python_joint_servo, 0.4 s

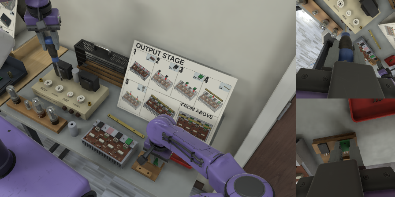R joints 102 47 58 118 -71 -78 88, 419 -164 834, 0 0 -100, 6 -100 0, 19. L joints 157 58 46 109 -16 -118 120, 427 287 1142, 0 -1 -100, 65 -76 0, 29. Torso joints 734. Base. Camera 10 -355 1709, 55 33 -76, 56 -83 4
right.servo_j([1.779, 0.815, 1.020, 2.061, -1.247, -1.363, 1.540])
right.gripper.move(0.019)
left.servo_j([2.739, 1.015, 0.795, 1.907, -0.283, -2.062, 2.100])
left.gripper.move(0.029)
torso.move(0.734)
base.move(0.000, 0.000, 0.000)

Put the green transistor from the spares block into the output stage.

right.servo_j([1.912, 0.734, 1.089, 2.074, -1.040, -1.467, 1.619])
right.gripper.move(0.000)
left.servo_j([2.738, 1.013, 0.795, 1.903, -0.282, -2.063, 2.098])
left.gripper.move(0.000)
